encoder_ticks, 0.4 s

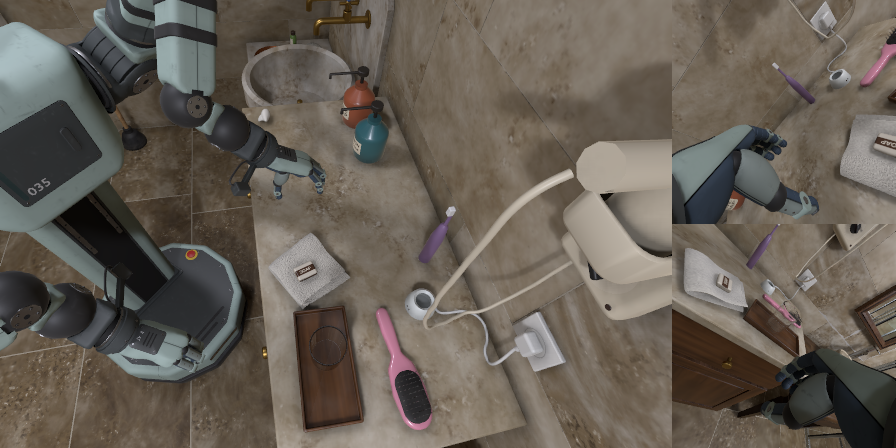R joints 103 39 74 131 63 35 -23, 442 -91 98, 5 3 -100, 94 34 6, 29, tips 12 19 105, 18 60 105, 3 60 105, -11 61 102. L joints 148 17 32 135 64 5 51, 432 255 172, 6 4 -100, -69 -72 -7, 69, tips 12 1 104, 18 -81 105, 4 -80 105, -11 -81 103. Torso joints 721. Camera 698 -86 737, -24 48 -84, 84 54 7
3225,2490,2895,3540,2765,2444,1789,29,12,19,105,18,60,105,3,60,105,-11,61,102,3734,2236,2418,3581,2778,2103,2629,69,12,1,104,18,-81,105,4,-80,105,-11,-81,103,721

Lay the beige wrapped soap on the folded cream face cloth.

3225,2489,2895,3539,2765,2444,1789,29,13,19,105,18,60,105,3,60,105,-11,61,102,3761,2265,2406,3609,2774,2120,2606,81,12,10,103,18,-89,104,4,-89,105,-11,-91,103,721
